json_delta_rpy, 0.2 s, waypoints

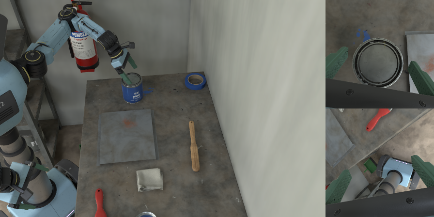R 521 -120 244, 0 46 -89, 34 -84 -43, 110. L 290 560 150, 41 24 -88, 50 -87 0, 110. Camera 1180 -278 1158, -45 53 -72, 78 63 -1

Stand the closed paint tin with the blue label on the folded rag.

{"right": {"position": {"x": 0.1, "y": 0.0, "z": 0.0}}, "left": {"position": {"x": 0.5, "y": -0.8, "z": -17.3}}}
